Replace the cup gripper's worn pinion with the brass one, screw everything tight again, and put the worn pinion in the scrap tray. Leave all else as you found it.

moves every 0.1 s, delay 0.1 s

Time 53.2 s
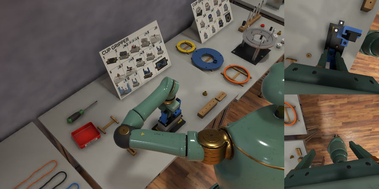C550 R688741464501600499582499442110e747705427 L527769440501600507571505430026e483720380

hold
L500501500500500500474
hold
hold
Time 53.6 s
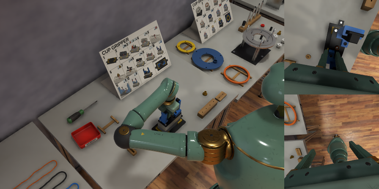C550 R688741464501600499582499442110e747705427 L527771440501600507571504430018e483721380

hold
hold
hold
L500500499499500500500
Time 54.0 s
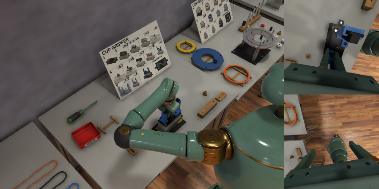C550 R688741464501600499582499442110e747705427 L527771440501600507571504430018e483721380

L500499500497500500500
L500498500496500500500
L500497500496501501500
L500496499497501501500
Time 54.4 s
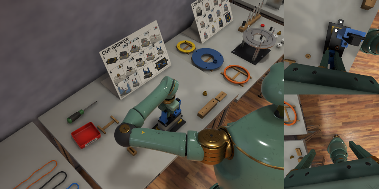C550 R688741464501600499582499442110e747705427 L527770440501600502571501429018e483721382

L500494500
L500494500
L500494499
L500496499
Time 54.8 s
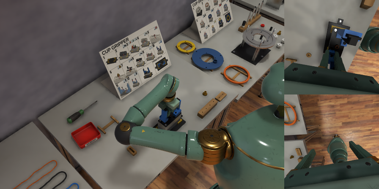C550 R688741464501600499582499442110e747705427 L527768440500600501570501429018e483720383

L500498500
hold
hold
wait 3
L500496499
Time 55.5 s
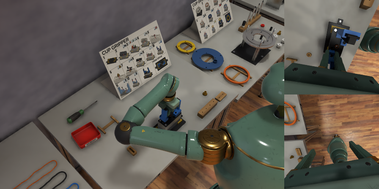C550 R688741464501600499582499442110e747705427 L527767440500600501570501429018e483719383

L500494499
L500493500
L500494500499500500500
hold
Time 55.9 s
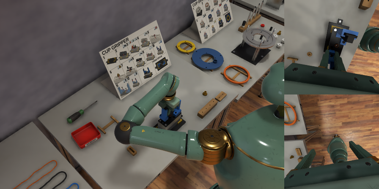C550 R688741464501600499582499442110e747705427 L527765440500600501570501429018e483719383

hold
L500499499
hold
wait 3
L500495500
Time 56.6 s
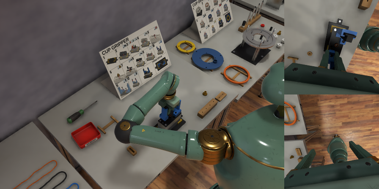C550 R688741464501600499582499442110e747705427 L527765440500600500570500429018e483718384

L499490501
L490488507
L478489516
L467494523
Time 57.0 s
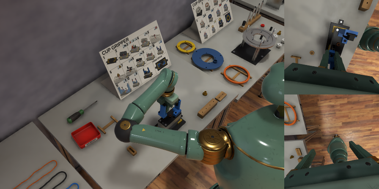C550 R688741464501600499582499442110e747705427 L524760443500600500570500429018e483717384

L462500527
L464508526
L469516522
L478527515
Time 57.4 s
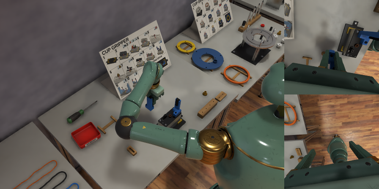C550 R688741464501600499582499442110e747705427 L509762454500600499570499429018e484716387

L487537509
L495543503
L500545500
L502541499
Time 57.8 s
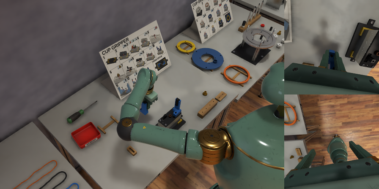C550 R688741464501600499582499442110e747705427 L504779458500600499570500429018e485721388

L501534499
L500524499
L500516499
L500508500
